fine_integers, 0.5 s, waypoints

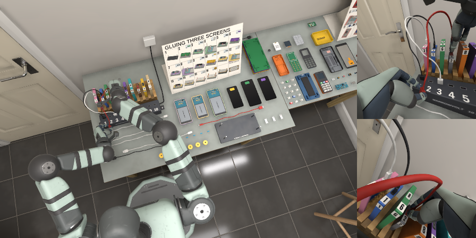R 682 20 147, 6 17 -98, 100 -4 5, 0, tips 12 30 105, 14 47 106, 5 37 56, -8 34 51. L 526 90 105, 44 -43 -79, -70 -71 0, 5, tips 13 -26 104, 14 -50 106, 6 -38 53, -9 -36 47. Base. Camera 176 -142 1253, 25 -9 -96, -28 -96 2
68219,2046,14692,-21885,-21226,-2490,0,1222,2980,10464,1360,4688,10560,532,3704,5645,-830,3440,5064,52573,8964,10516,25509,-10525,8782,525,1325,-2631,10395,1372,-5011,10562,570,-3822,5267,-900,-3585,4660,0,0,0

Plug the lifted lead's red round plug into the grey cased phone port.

68230,2046,14572,-21884,-21223,-2475,0,1376,3901,10160,1450,3782,10233,535,3714,5343,-830,3540,4864,52602,8947,10499,25511,-10523,8771,0,1391,-3521,10134,1498,-4063,10263,568,-3825,5260,-903,-3588,4653,-5,-2,3
